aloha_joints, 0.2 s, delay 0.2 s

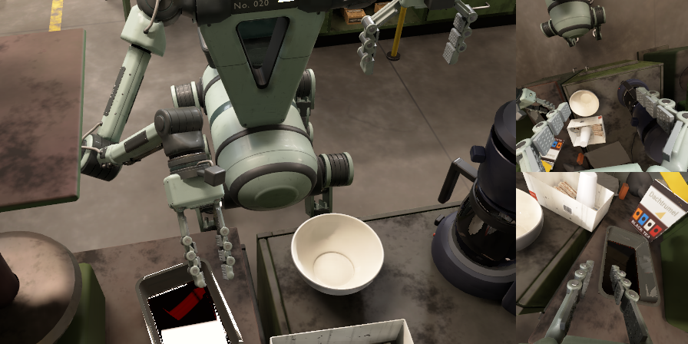R joints 39 31 -22 119 -154 92 19, 652 -193 56, 77 7 -64, 20 -97 13, 34. L joints 135 27 -101 72 126 -111 49, 530 130 319, 0 0 -100, 0 100 0, 116. Torso joints 230. Camera 1119 -208 784, -67 13 -73, 19 98 0
[2.348, 0.464, -1.759, 1.261, 2.192, -1.935, 0.849, 1.00, 0.676, 0.534, -0.391, 2.072, -2.683, 1.606, 0.339, 0.30, 0.230]

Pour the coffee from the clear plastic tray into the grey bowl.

[2.348, 0.464, -1.759, 1.261, 2.192, -1.936, 0.849, 1.00, 0.684, 0.551, -0.435, 2.016, -2.683, 1.532, 0.354, 0.30, 0.230]
